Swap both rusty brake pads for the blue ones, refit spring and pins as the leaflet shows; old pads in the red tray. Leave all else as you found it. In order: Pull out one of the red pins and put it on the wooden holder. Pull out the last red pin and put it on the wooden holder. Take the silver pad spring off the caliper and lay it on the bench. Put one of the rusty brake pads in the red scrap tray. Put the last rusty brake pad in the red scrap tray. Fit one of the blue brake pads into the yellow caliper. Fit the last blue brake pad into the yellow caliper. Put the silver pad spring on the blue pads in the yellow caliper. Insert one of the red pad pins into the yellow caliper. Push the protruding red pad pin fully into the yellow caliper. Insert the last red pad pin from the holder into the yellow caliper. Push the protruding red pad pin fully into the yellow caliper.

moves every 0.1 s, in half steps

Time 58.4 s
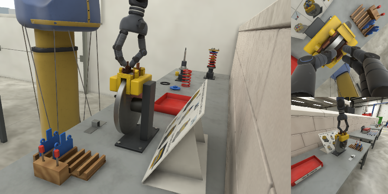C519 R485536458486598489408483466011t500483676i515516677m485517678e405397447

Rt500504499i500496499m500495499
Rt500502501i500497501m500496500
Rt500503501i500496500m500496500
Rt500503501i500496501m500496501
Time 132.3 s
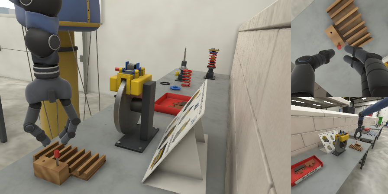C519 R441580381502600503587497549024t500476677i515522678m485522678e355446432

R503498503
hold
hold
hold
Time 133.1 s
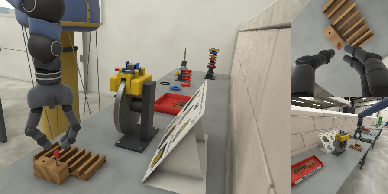C519 R441584380500600504592498538022t500477677i515521678m485521678e359450432

R498540501501516502500
R500536503
R498520504
R500502503
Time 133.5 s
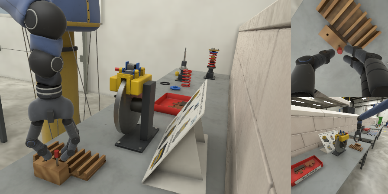C519 R441592380500600505595499532022t500477677i515521678m485521678e362455433

hold
hold
Rt500506500i500495500m500495500
R498496504502500499500
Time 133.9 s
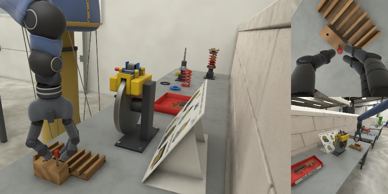C519 R441592380500600505595499532017t500480677i515519678m485519678e362455433

Rt500506500i500495500m500495500
Rt500506500i500495500m500495500
Rt500505500i500495500m500495500
Rt500506500i500494500m500495500
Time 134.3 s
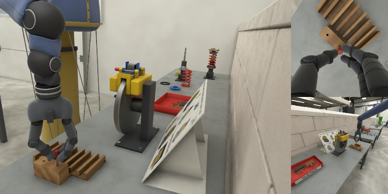C519 R441592380500600506595498532006t500486677i515515679m485513678e361455433

Rt500500499i500499500m500495500
Ri500500499m500495500
Rt500504498i500495498m500499499
Rt500510497i500492497m500497498
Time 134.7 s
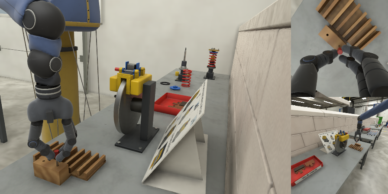C519 R441592380500600506595498532003t500486676i515514679m485509678e361455433

Rt500514495i500489496m500494497
R501492504t500514494i500487495m500493497
R501480504t500513495
R500464503t500512495i500486495
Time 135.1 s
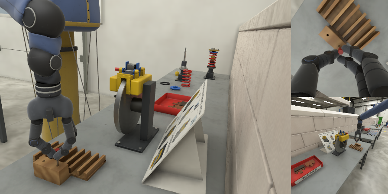C519 R441590380500600506595498532000t500489676i515515679m485503675e361455433

R500446503e499474496
R498436504
R498432507
R498436517
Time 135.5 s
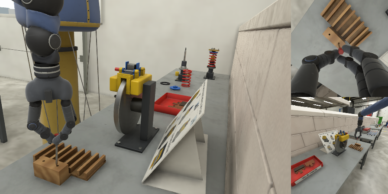C519 R440577381500600505595498532000t500489676i515515679m485503675e356448432

R499440545500498500500
R497446575499498496500
R493456589496494485500
R490464589490490475500e377488505
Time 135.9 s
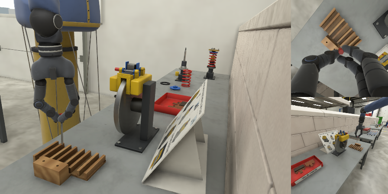C519 R440568395507600502593493535000t500489676i515515679m485503675e342443431

R487468588486488467500e367486512
R490470594482486460500e354490522
R492470600480484454500e345494532
R490468604478482451500t500510495i500484493
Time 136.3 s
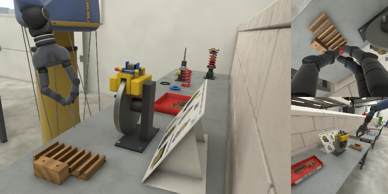C519 R439561415535593490584473547000t500490676i515515679m485503675e312439435

R489468605475482448500
R489470600474484449500
R490472591472486453500
R494476583473486458500
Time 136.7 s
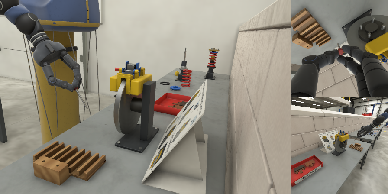C519 R438555435564574479567459563000t500489676i515515679m485503675e286440444

R494478578474488459500
R496478573475490461500
R497478575474492462500
R500478575471494462500
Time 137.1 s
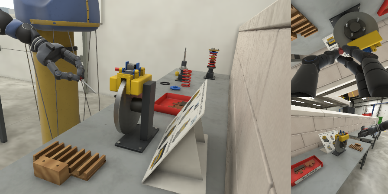C519 R438550450582550473551457574000t500489676i515515679m485503675e278443449

R502478574471494462500
R508478579469496463500e550568485
R515476584468498461500
R526476588468498461500
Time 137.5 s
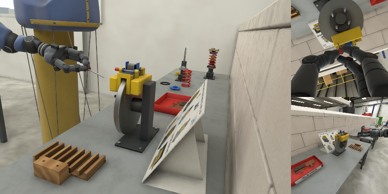C519 R441544466592522469538462584000t500489676i515515679m485503675e287456446

R537478589469500463500
R543480584473502468500e594620500
R541484565483502480500e569588505
R530488543e535554510
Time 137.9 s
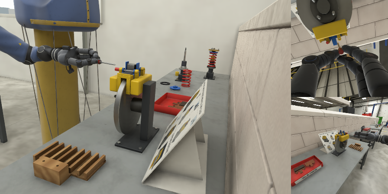C519 R449539481594501467531468590000t500489676i515515679m485503675e304478446

R513494523497502497500
R502498509
hold
Rt500509496i500484493
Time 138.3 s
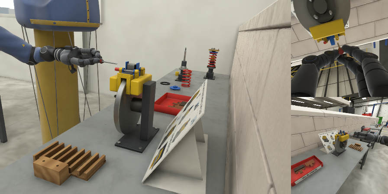C519 R450539482594500466532469589000t500489676i515515679m485503675e306482447

hold
hold
R513504494499496498500
R530514483497492497500
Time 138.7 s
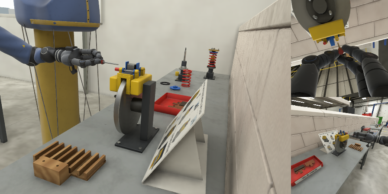C519 R452540481595499468530469590000t500489676i515515679m485503675e306482447

R535516479499490496500
R532512482499492498500
R524504488499496498500
R521496493
